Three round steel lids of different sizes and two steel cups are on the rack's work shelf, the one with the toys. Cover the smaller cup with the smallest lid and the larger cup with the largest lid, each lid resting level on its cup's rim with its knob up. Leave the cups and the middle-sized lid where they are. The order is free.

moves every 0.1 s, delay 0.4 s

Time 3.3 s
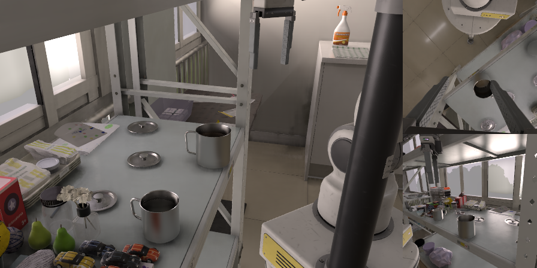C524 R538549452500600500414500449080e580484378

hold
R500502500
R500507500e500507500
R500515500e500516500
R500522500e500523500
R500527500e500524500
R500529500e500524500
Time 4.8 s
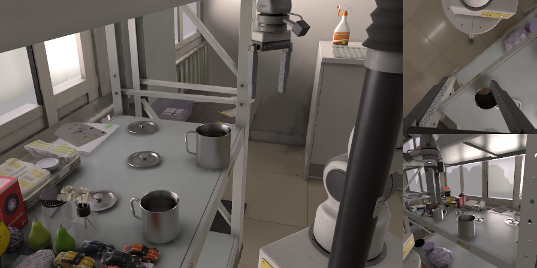C524 R538567452500600500414500449080e580500379

R500518500e500523500
R500512500e500519500
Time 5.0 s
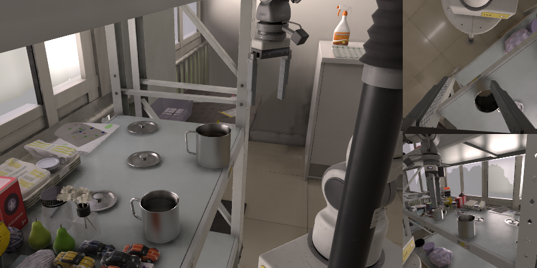C524 R538572452500600500414500449080e580505379

hold
hold
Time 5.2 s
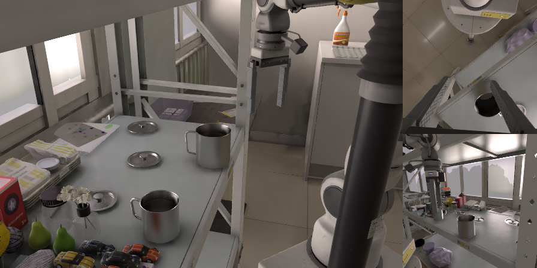C524 R538576452500600500414500449080e580509379

hold
hold
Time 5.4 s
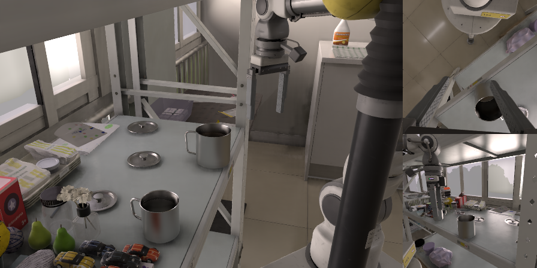C524 R538580452500600500414500449080e580514379

hold
R495505504501500500460
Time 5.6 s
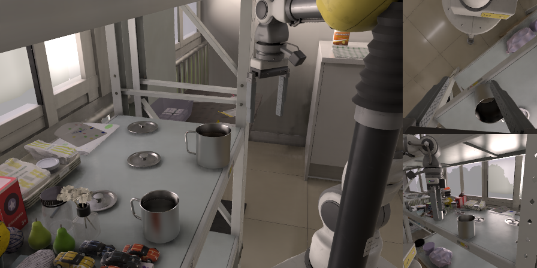C524 R538582452500600500414500449080e580516378

R489511509501499501460
R479518518502498501466
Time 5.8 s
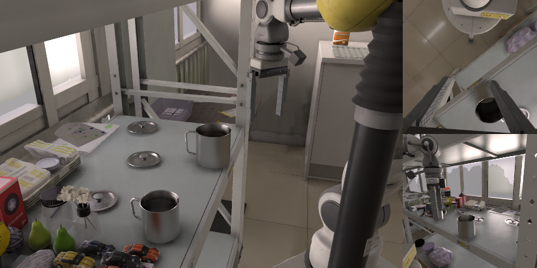C524 R538581452500600500414500449080e580516378

R471520525503498502500
R462517533504498502500
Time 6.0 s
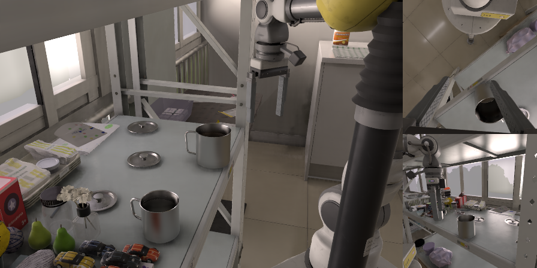C524 R538582452500600500414500449079e580516378

R457511536505498503500
R454507539505498503500
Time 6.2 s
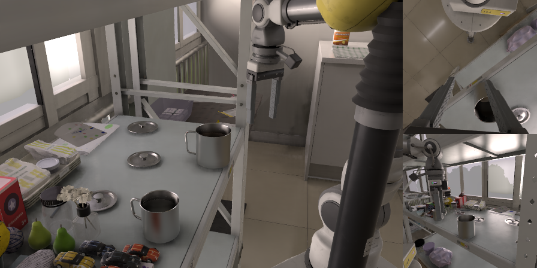C524 R536584454499600501414500449051e579516380

R454505538505498503500
R454505538504497503500
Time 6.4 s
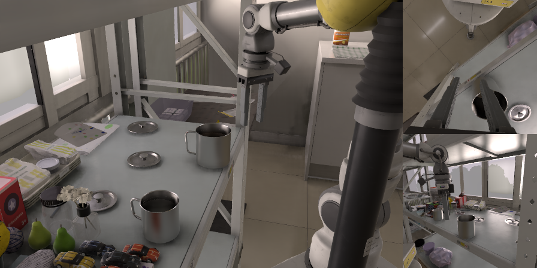C524 R529588460498600503415500447039e576515385

R455505538505497503500
R456507539505497503500
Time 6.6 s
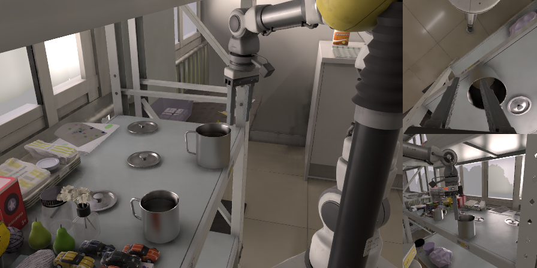C524 R521590467496600506416500446039e572515392

R456509538505498504500
R456511538504498504500
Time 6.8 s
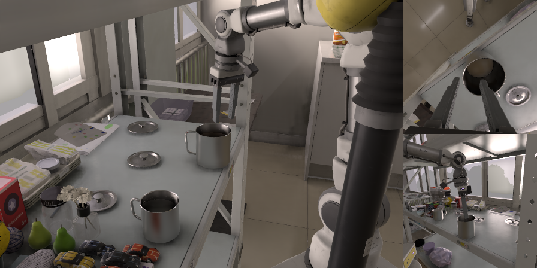C524 R512591474495599509417500445039e567515400

R457511538505498504500
R457511539505497503500
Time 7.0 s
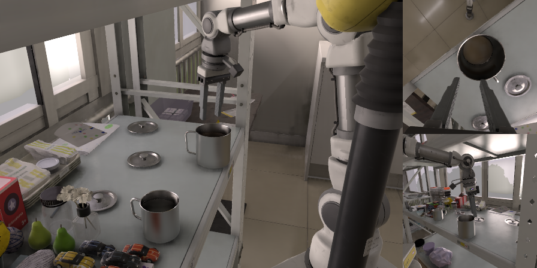C524 R503592481493599511418501443039e561517408

R457511539505497503500
R457511539504497503500
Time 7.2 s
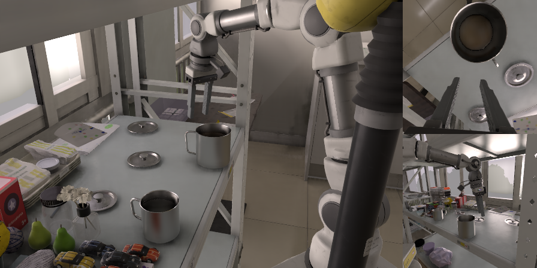C524 R494594489490599514418500442039e556519415

R457510538505498504500
R455511538505498504500
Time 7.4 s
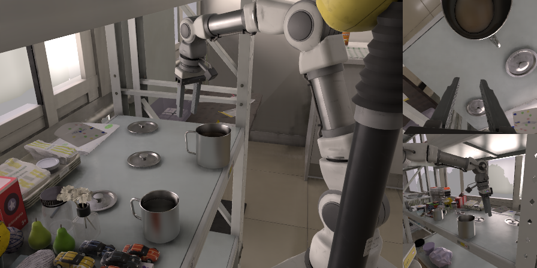C524 R486596496488598516419500441039e550522422

R455511538505498504500
R457511537504497503500
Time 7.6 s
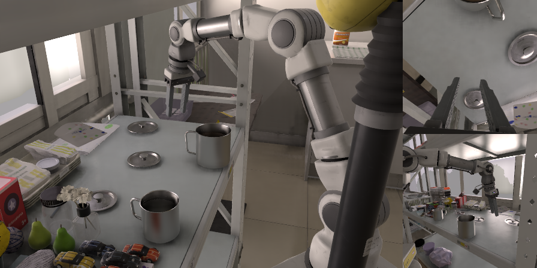C524 R477598504486597519421500439039e544527428

R460509534504498503500
R469507526503498503500
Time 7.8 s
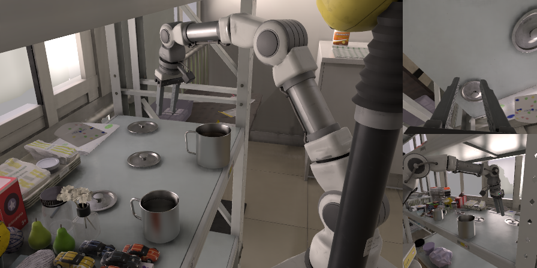C524 R469600511484596521422500438039e538533435

R479505518503499502500
R489501509
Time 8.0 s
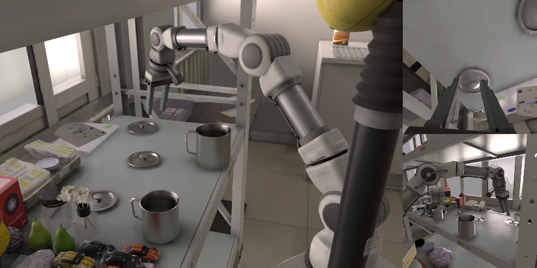C524 R460603518481595523423500437039e532540441

hold
hold
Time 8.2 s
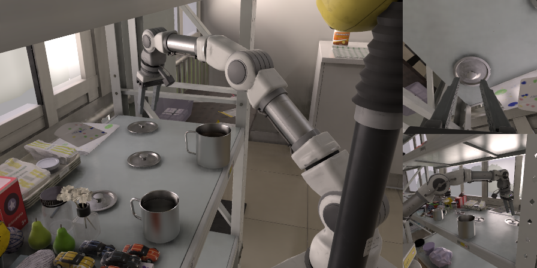C524 R452605524479595525423500436039e525550447

hold
hold
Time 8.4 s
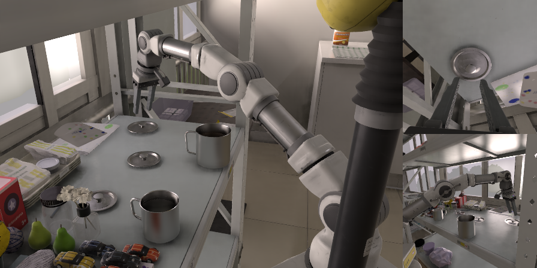C524 R449605527478594526424500435039e521558450

R501507500
R502515500
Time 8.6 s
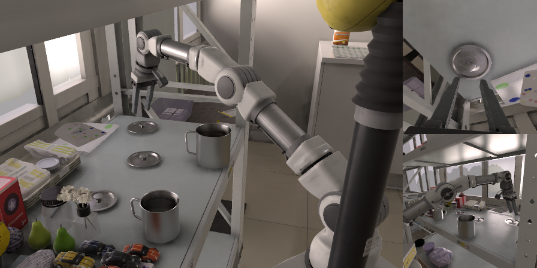C524 R448605528478594527424501435039e520560451

R503524500
R503528499500500501500
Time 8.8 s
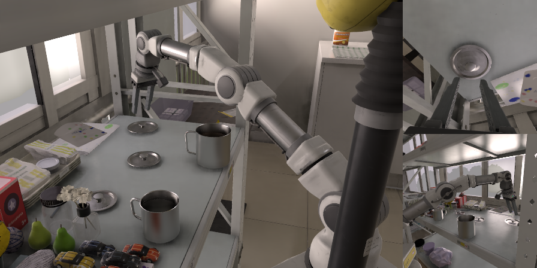C524 R448605528478594527424501435039e520560451

R501526499
R500518499
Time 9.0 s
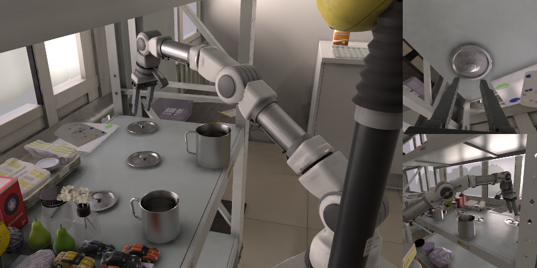C524 R448607528478594527424501435039e520560450

R499509500
hold
